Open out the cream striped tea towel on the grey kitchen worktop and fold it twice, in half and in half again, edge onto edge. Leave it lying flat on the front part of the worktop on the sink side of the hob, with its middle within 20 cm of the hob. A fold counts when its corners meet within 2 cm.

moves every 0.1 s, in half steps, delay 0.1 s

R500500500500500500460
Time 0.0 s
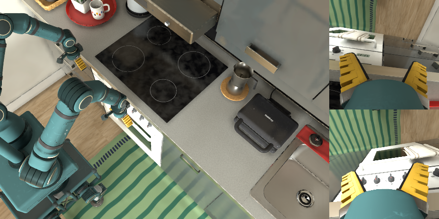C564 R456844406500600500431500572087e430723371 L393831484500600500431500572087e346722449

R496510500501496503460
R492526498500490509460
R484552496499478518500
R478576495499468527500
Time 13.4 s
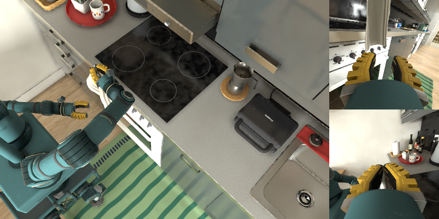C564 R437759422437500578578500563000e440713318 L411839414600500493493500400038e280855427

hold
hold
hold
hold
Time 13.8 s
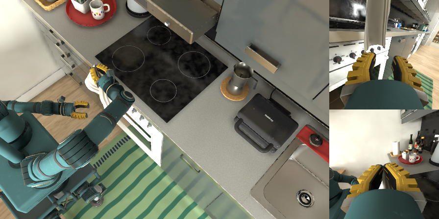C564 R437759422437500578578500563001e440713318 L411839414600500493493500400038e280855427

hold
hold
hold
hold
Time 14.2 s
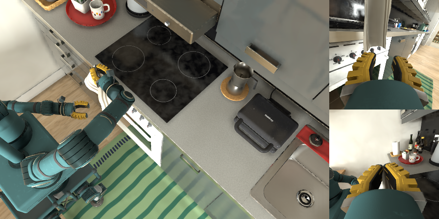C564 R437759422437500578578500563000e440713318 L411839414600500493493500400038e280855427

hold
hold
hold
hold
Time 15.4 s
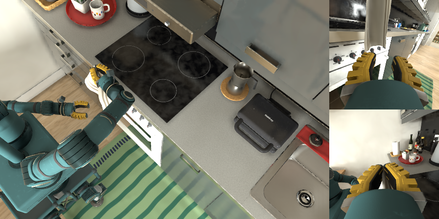C564 R437759422437500578578500563000e440713318 L411839414600500493493500400038e280855427

hold
hold
hold
hold
hold
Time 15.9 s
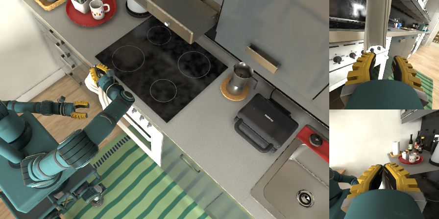C564 R437759422437500578578500563000e440713318 L411839414600500493493500400038e280855427

hold
hold
hold
hold
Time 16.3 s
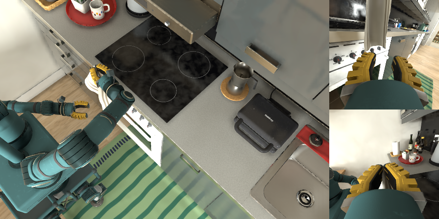C564 R437759422437500578578500563000e440713318 L411839414600500493493500400038e280855427

hold
hold
hold
hold
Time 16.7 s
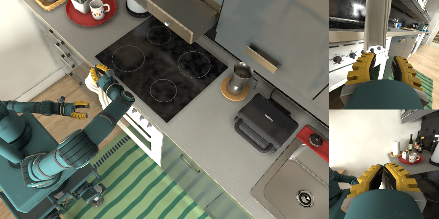C564 R437759422437500578578500563000e440713318 L411839414600500493493500400038e280855427

hold
hold
hold
hold
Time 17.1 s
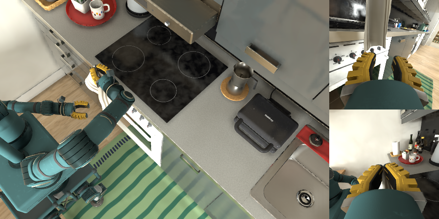C564 R437759422437500578578500563000e440713318 L411839414600500493493500400038e280855427

hold
hold
hold
hold
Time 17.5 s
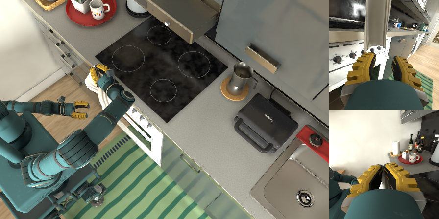C564 R437759422437500578578500563000e440713318 L411839414600500493493500400038e280855427

hold
hold
hold
hold
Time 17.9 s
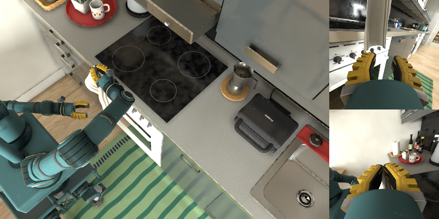C564 R437759422437500578578500563000e440713318 L411839414600500493493500400038e280855427

hold
hold
hold
hold
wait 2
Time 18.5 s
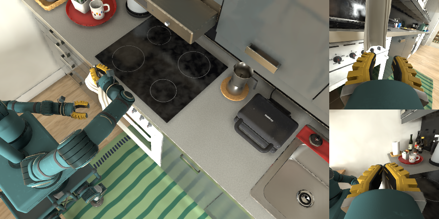C564 R437759422437500578578500563000e440713318 L411839414600500493493500400038e280855427

hold
hold
hold
hold
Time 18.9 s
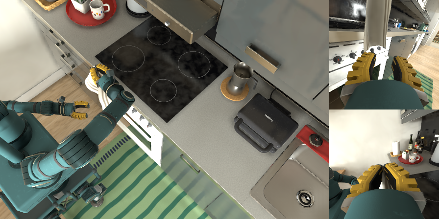C564 R437759422437500578578500563000e440713318 L411839414600500493493500400038e280855427

hold
hold
hold
hold
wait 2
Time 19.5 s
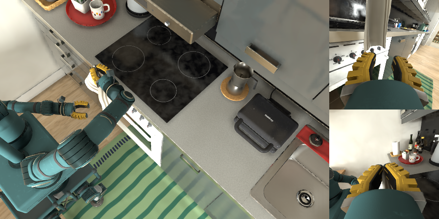C564 R437759422437500578578500563000e440713318 L411839414600500493493500400038e280855427

hold
hold
hold
hold
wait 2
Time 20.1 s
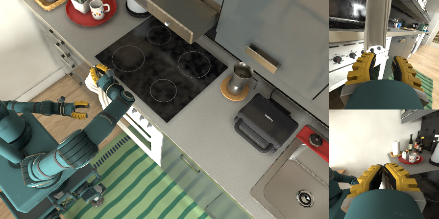C564 R437759422437500578578500563000e440713318 L411839414600500493493500400038e280855427

hold
hold
hold
hold
hold
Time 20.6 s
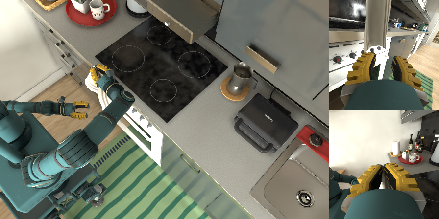C564 R437759422437500578578500563000e440713318 L411839414600500493493500400038e280855427

hold
hold
hold
hold
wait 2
